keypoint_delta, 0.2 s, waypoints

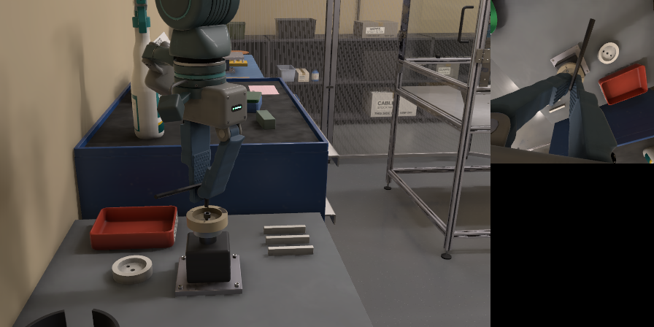R -57 260 611, -1 100 1, -76 -1 65, 4. Camera 392, 0 34 94, 100 0 0

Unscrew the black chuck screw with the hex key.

R499502501491499499512499504
